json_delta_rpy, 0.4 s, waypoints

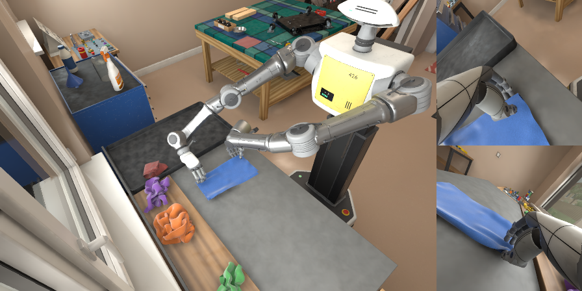R 697 -281 27, 1 31 -95, 3 95 31, 22, tips 16 32 134, 25 70 135, 6 71 135, -11 70 131. L 451 -274 29, 1 29 -96, 3 96 29, 20, tips 16 -33 134, 25 -69 137, 6 -69 136, -12 -70 132. Base. Camera 1027 448 1061, -37 -59 -72, -81 59 -7

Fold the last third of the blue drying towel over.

{"right": {"position": {"x": -0.6, "y": -3.7, "z": 5.9}, "grip": 0.27, "thumb": {"thumb_x": -0.6, "thumb_y": -3.7, "thumb_z": 0.5}, "index": {"index_x": -0.1, "index_y": 3.5, "index_z": -0.2}, "middle": {"middle_x": 0.0, "middle_y": 2.3, "middle_z": 0.1}, "ring": {"ring_x": -0.1, "ring_y": 2.9, "ring_z": 0.0}}, "left": {"position": {"x": -0.3, "y": -3.6, "z": 4.5}, "rotation": {"roll": -1.0, "pitch": 0.1, "yaw": 0.0}, "grip": 0.27, "thumb": {"thumb_x": -1.0, "thumb_y": 4.9, "thumb_z": 0.3}, "index": {"index_x": -0.1, "index_y": -4.1, "index_z": -1.1}, "middle": {"middle_x": -0.1, "middle_y": -3.7, "middle_z": -0.5}, "ring": {"ring_x": 0.0, "ring_y": -3.3, "ring_z": -0.3}}, "base": {"forward": 0.3, "left": 0.0, "turn_left": 0.0}}
